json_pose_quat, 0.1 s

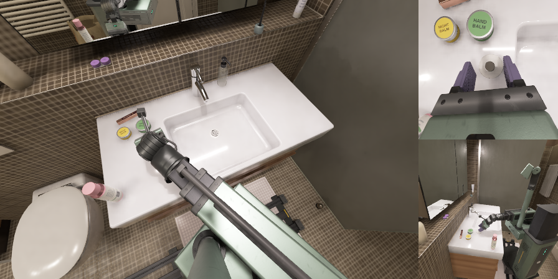R 56 576 855, 16 65 -74, 97 -24 0, 56. Base. Camera 2 214 1382, 34 32 -88, 69 -73 0
{"arm": {"position": [0.056, 0.576, 0.855], "rotation": [0.223, -0.734, -0.575, -0.285], "gripper": 0.056}, "base": [0.000, 0.000, 0.000]}

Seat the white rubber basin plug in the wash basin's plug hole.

{"arm": {"position": [0.059, 0.583, 0.848], "rotation": [0.204, -0.744, -0.582, -0.258]}}
